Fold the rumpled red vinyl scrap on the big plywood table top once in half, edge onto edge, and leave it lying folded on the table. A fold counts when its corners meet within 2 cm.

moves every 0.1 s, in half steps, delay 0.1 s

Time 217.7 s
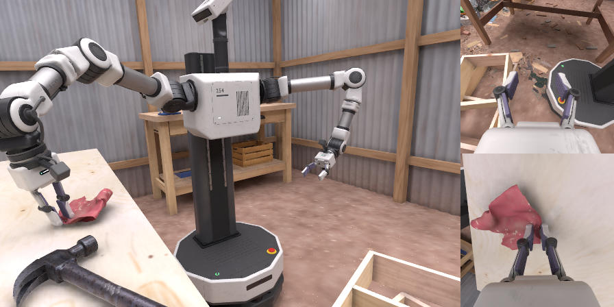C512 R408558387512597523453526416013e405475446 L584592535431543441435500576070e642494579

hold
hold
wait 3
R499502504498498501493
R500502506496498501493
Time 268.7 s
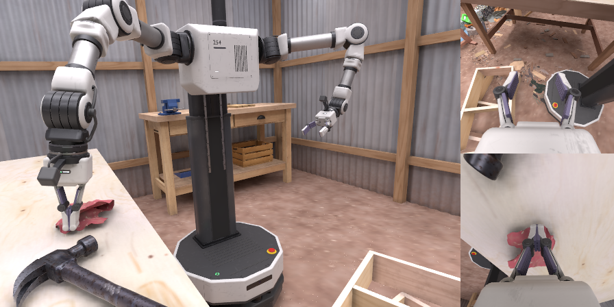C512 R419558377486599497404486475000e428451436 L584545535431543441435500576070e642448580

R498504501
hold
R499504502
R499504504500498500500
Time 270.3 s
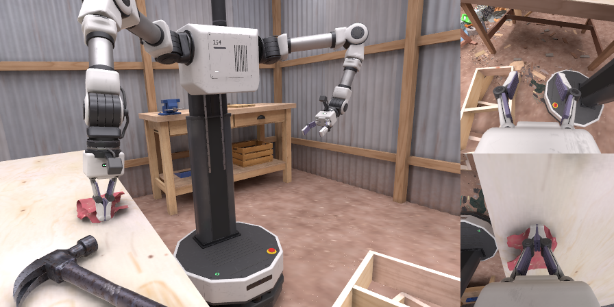C512 R430560390488599491424485437000e428440437 L584545535431543441435500576070e642448579

R524502533500470500500
R521502531500472500500
R519502530501474498500
R518504526501476498500
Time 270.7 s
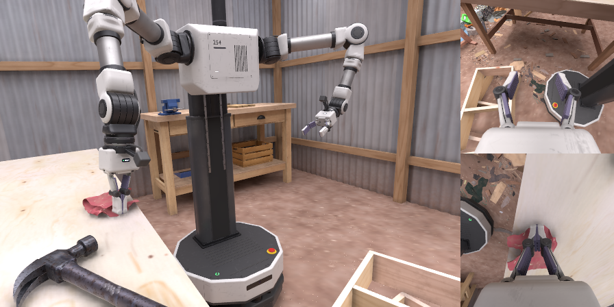C512 R436560397491599488440485421000e428437438 L584545535431543441435500576070e642448579

R515504523500480500500
R512502520500484500500
R508504514502488499500
R505504509502492499500
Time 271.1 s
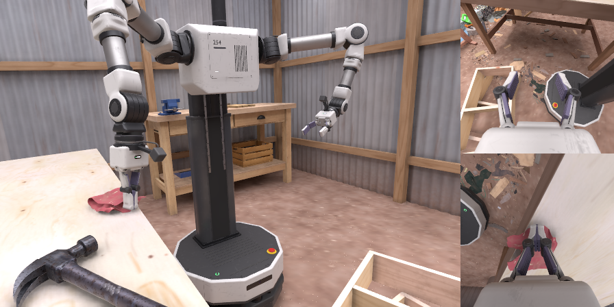C512 R440560402493599487453485413000e428435438 L584545535431543441435500576070e642448579

R502504506500494500500
R499502502
hold
hold
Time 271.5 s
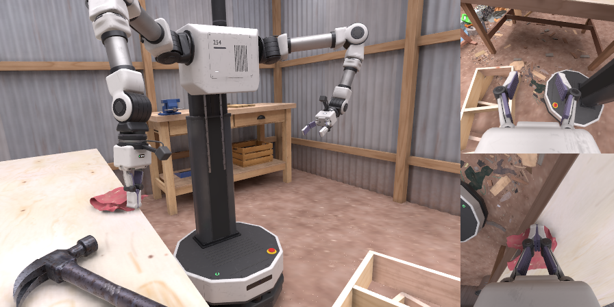C512 R441560404493599487458485410000e429434438 L584545535431543441435500576070e642448579

R501488496498504499500
R506474492494510502500
R512472499487516506500
R519478509482518511500
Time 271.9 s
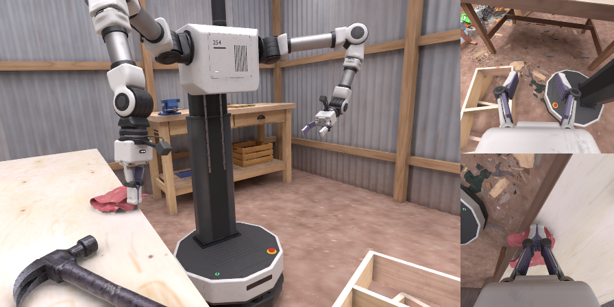C512 R442556403492598484454482413000e429432438 L584545535431543441435500576070e642448579

R524488512479520514500
R529496515477522515510
R534502518477522515507
R534504519479522514512
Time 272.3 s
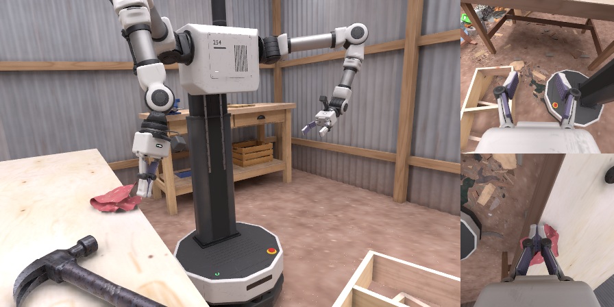C512 R448554406478593471444464425003e441429438 L584545535431543441435500576070e642448579

R535506521480522516500
R531506522480522516517
R523508525482522517500
R514510527483522519509
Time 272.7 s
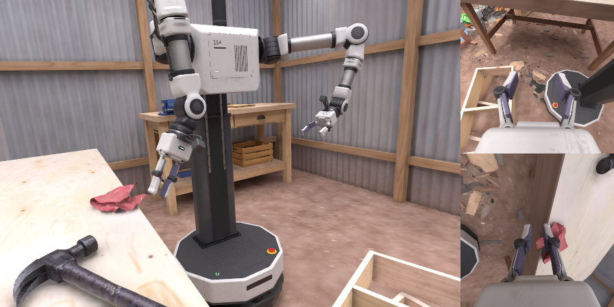C512 R456555410462584462439446442021e463432440 L584545535431543441435500576070e642448579

R504512530483522521500
R496514530485520521505
R491516527485520521500
R490516524485522521500
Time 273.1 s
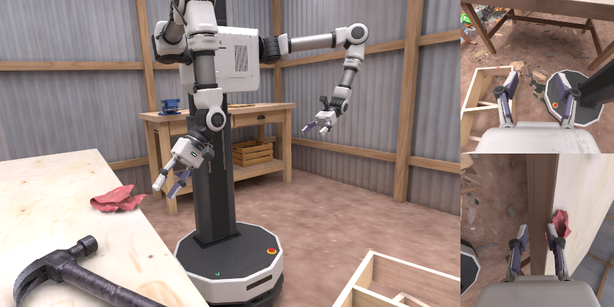C512 R457558417443572460440431459035e480439444 L584545535431543441435500576070e642447580

R492512517487522522500
R494508510489520522500
R497506505494512514500
R497502503
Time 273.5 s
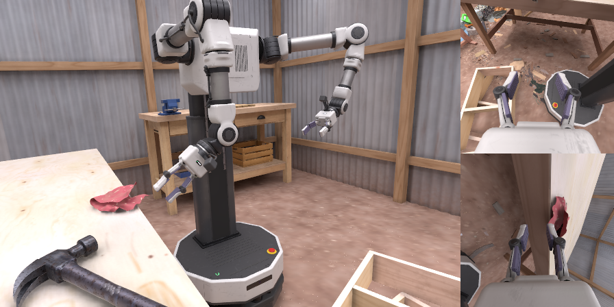C512 R456560420427559464447419475035e489450447 L584545535431543441435500576070e642447580

hold
hold
R483502492497498505500
R469502486494498510500
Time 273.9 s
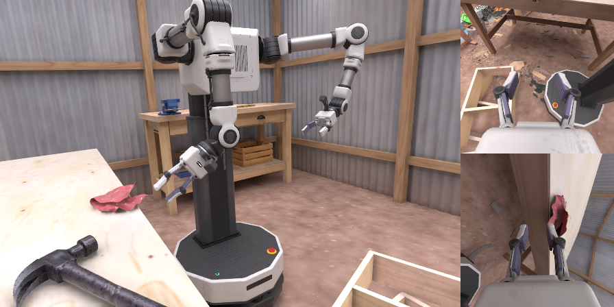C512 R456560420426557464448418476035e490451448 L584545535431543441435500576070e642447579

R457502481495500512500
R455500479496500509500
R458502483
R465502485
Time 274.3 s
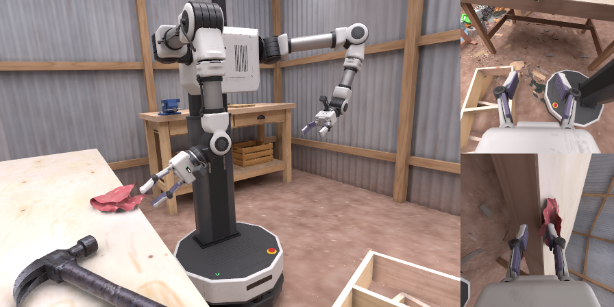C512 R447561415422551462455414478035e484455445 L584545535431543441435500576070e642447579

R472502487
R479502491
R488506495502500493500
R496510499506500486500
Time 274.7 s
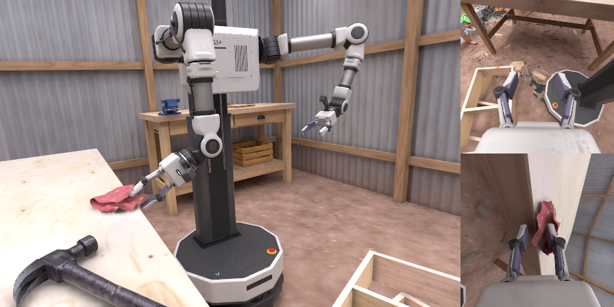C512 R442561413423551462454414478035e479456442 L584545535431543441435500576070e642448579

R498510501509500481500
R499510502510500476500
R496508501510500476500
R498504501509500481500
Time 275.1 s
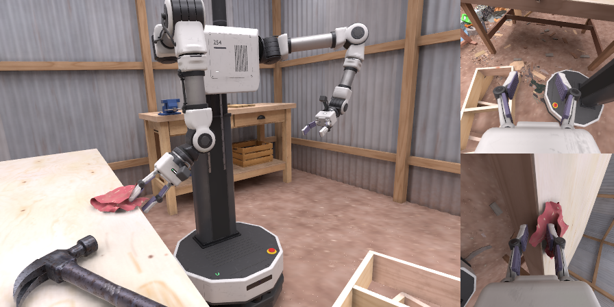C512 R442563413431564466442423472035e474452440 L584545535431543441435500576070e642448579

R498504501507500488500
hold
R498502501501500498500
hold
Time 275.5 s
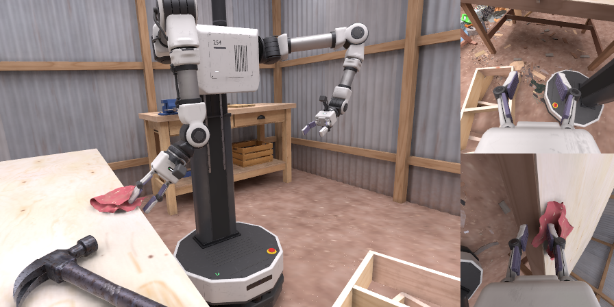C512 R442564413436570469437429469035e470448439 L584545535431543441435500576070e642448579

hold
R496500499
R494498500501500498495
R494498500501500496500
R494496500502500493491
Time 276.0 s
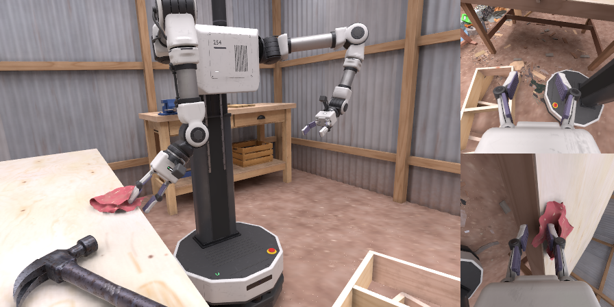C512 R441564413437571469436430469034e469448439 L584545535431543441435500576070e642448579

R493496498507500488500
R493496498511500478494
R493494498513500472500
R494496500516500467500
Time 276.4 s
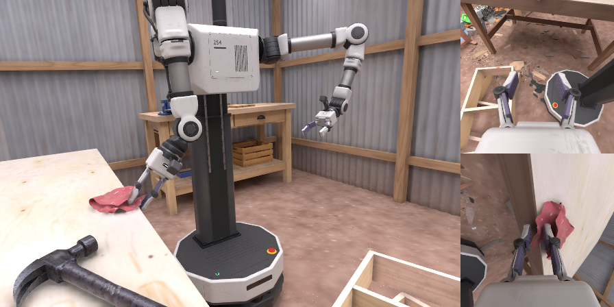C512 R441562412443578472430437466020e463443438 L584545535431543441435500576070e642448579

R491496498518500466500
R491496498518502466497
R491496498517502464500
R493496498517500464500
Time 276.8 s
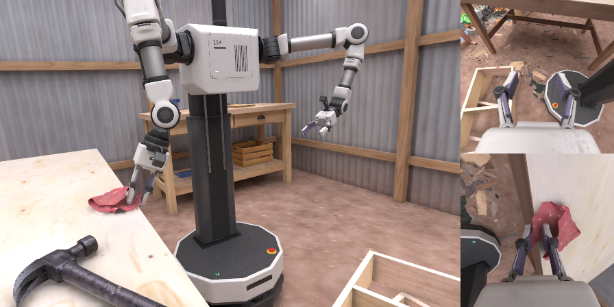C512 R439561412464592483418460460017e445436437 L584545535431543441435500576070e642448579

R493498498515500465500
R493498498516500467500
R493498498518500466500
R493500498516500467500
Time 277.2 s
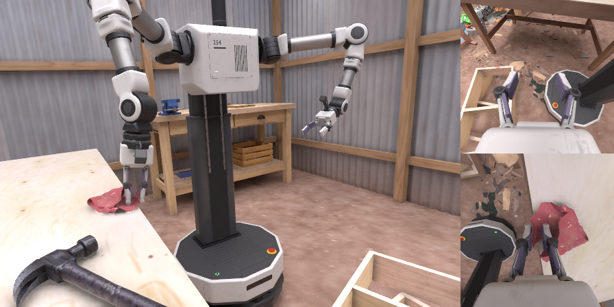C512 R438560412488599495411487457017e428433438 L584545535431543441435500576070e642448579

R491500496514500469500
R489502497513500472494
R489504497509500479500
R489504497505500488492
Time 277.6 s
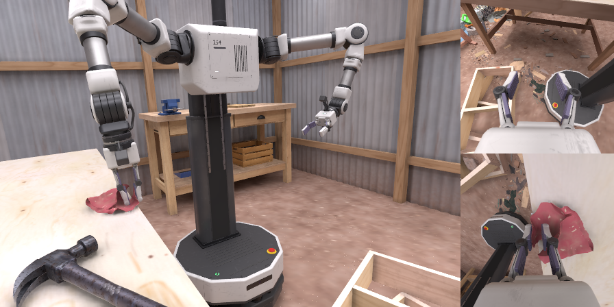C512 R437559411511599505410512457016e416436440 L584545535431543441435500576070e642448579

R491506498
R494508500501500498495
R494508502
R494510502
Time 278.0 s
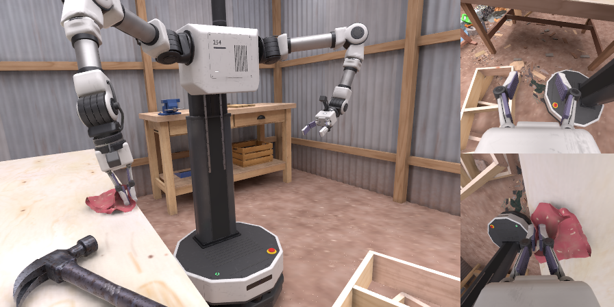C512 R436559410516598507411518457003e413437441 L584545535431543441435500576070e642448579

hold
hold
hold
R499512504499498511500
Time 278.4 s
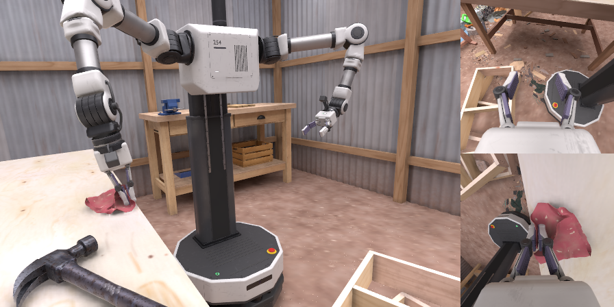C512 R436559410517598507411518458003e413438441 L584545535431543441435500576070e642448579

R502514506495498520500
R502512508490498525500
R502510508487500528500
R502508508488500530500
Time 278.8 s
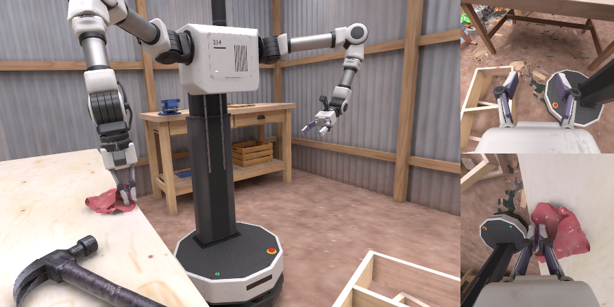C512 R436559410505600503410506456003e418435440 L584545535431543441435500576070e642448579

R502506506488500532500
R497504503486500533500
R491502498486500531500
R479500493486500531500
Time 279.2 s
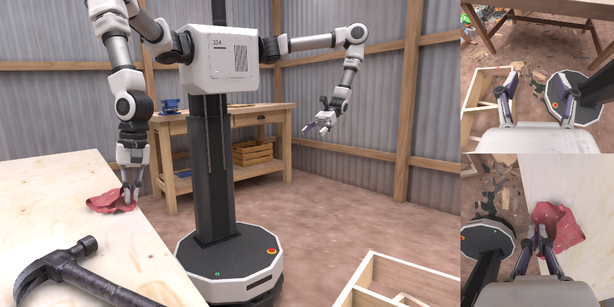C512 R437559411482598492412481457002e429433438 L584545535431543441435500576070e642448579

R470500488484500531500
R465500485484500531500
R464502483484500531500
R466502482484500531500
